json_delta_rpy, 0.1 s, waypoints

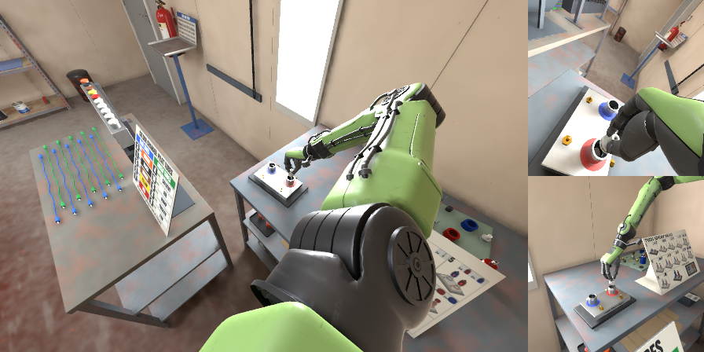R 357 -587 959, -1 3 -100, 98 -21 -1, 5, tips 15 37 125, 24 57 125, 6 57 125, -11 43 56. Base. Head -52 50. Camera 97 -61 1606, 39 -51 -77, -79 -61 0

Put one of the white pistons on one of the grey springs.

{"arm": {"position": {"x": -0.1, "y": 0.5, "z": -0.5}, "rotation": {"roll": -0.3, "pitch": -0.3, "yaw": -0.7}, "grip": 0.00, "thumb": {"thumb_x": -0.5, "thumb_y": 8.0, "thumb_z": -2.2}, "index": {"index_x": -1.5, "index_y": -4.8, "index_z": -1.8}, "middle": {"middle_x": 0.6, "middle_y": -2.8, "middle_z": -1.7}, "ring": {"ring_x": 0.0, "ring_y": 0.1, "ring_z": 0.0}}, "base": {"forward": 0.0, "left": 0.0, "turn_left": 0.1}, "head": {"pan": 0.3, "tilt": 0.2}}
